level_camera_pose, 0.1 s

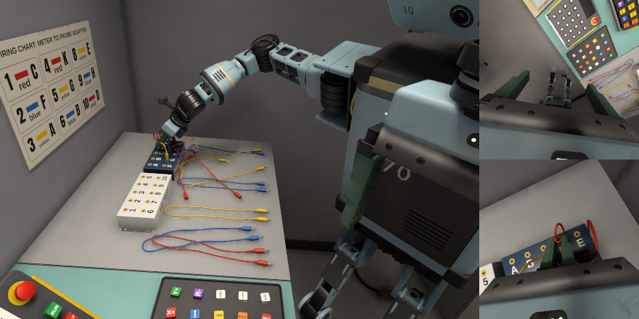R -253 518 915, -57 81 14, 22 -1 97, 10. L 153 170 146, -1 100 0, -63 -1 78, 110. Base. Camera 587, 4 53 85, 100 -7 0
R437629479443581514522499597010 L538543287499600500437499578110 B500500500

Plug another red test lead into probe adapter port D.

R437633479444582513522500597000
